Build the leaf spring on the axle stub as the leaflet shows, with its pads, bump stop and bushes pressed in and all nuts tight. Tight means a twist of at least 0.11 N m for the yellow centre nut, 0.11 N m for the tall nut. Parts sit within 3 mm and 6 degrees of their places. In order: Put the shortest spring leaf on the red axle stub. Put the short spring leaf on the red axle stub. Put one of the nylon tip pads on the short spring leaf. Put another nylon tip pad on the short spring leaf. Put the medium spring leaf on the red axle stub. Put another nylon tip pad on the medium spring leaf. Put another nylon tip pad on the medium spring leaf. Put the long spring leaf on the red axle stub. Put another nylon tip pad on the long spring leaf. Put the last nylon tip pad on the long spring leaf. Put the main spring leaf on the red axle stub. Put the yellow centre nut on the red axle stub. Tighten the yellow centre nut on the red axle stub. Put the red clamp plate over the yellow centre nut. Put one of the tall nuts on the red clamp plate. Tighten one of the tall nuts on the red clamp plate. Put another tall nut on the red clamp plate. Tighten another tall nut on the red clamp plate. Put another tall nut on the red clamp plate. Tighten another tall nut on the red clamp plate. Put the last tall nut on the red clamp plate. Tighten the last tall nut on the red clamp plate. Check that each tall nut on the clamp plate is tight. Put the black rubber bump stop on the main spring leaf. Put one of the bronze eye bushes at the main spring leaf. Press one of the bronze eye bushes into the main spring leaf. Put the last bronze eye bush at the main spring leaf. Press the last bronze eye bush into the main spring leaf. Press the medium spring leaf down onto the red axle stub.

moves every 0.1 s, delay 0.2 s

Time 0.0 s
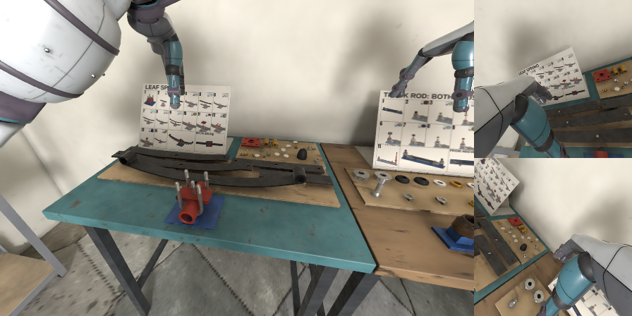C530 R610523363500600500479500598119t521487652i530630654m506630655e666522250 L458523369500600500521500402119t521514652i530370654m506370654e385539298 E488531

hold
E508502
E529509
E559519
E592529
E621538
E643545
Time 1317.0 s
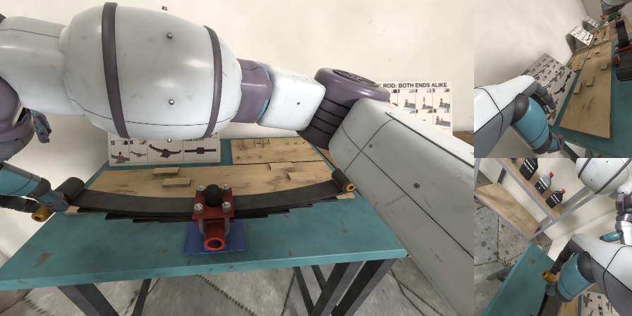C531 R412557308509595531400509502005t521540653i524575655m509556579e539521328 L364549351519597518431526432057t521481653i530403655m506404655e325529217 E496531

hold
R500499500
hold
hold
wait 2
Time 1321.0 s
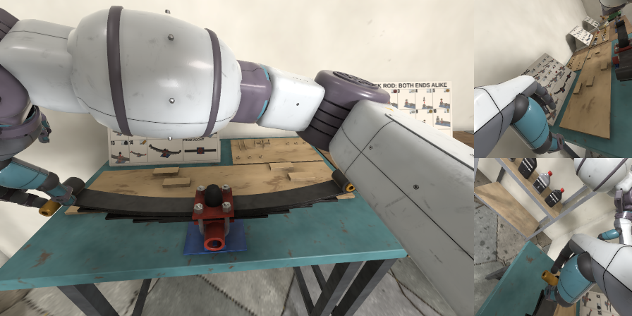C531 R411557311509595531400509502016t521532653i523583655m509554584e539522329 L364549351519597518431526432057t521481653i530403655m506404655e325529217 E496531

R500500499
hold
R501501496m499500503
R501501494
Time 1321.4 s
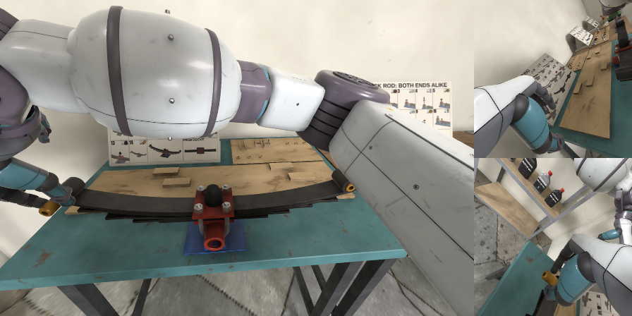C531 R411557311509595531400509502014t521533653i523583655m509554589e539522329 L364549351519597518431526432057t521481653i530403655m506404655e325529217 E496531

R501500493m500500503
R501500493
R500501494
R500502496
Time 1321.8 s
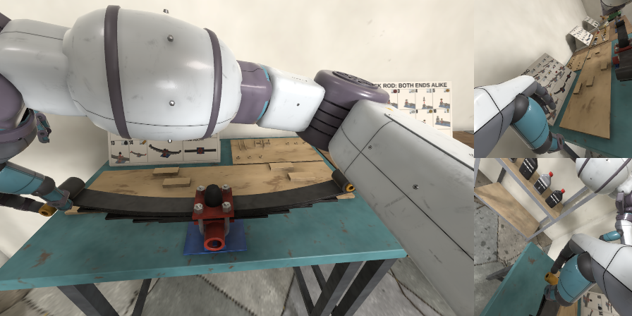C531 R411557308509595531400509502014t521533653i523583655m509554592e539522328 L364549351519597518431526432057t521481653i530403655m506404655e325529217 E496531

hold
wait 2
Rt500502501i501496500
Rt500504501i501494500
Rt500504500i501494500
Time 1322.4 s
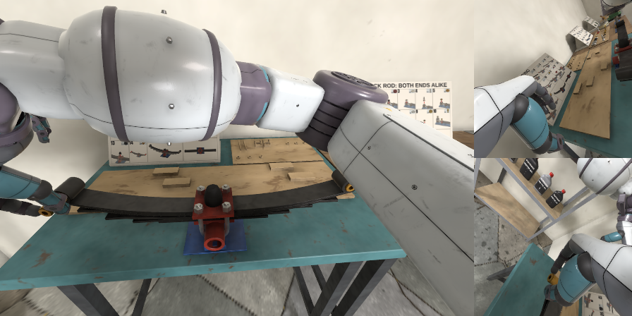C531 R411558307509595531400509502014t521533653i523583655m509554593e538522328 L364549351519597518431526432057t521481653i530403655m506404655e325529217 E496531

Rt500506500i501494500
Rt500506500i501494500
Rt500501500i500498500
Rt500504498i500494498m500500499
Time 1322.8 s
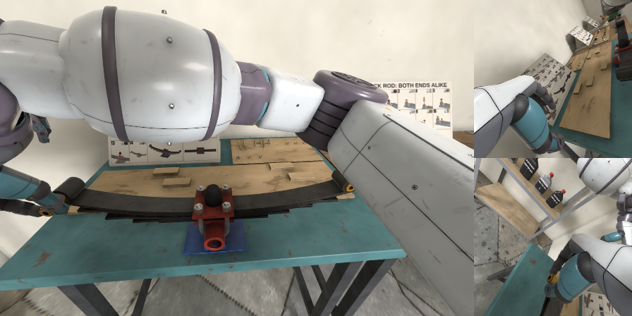C531 R411558307509595531400509502006t522538654i524576656m509554593e538522328 L364549351519597518431526432057t521481653i530403655m506404655e325529217 E496531

Rt501509497i501490497m500500496
Rt501512496i502487496
Rm500500496
Rt501513497m500500496
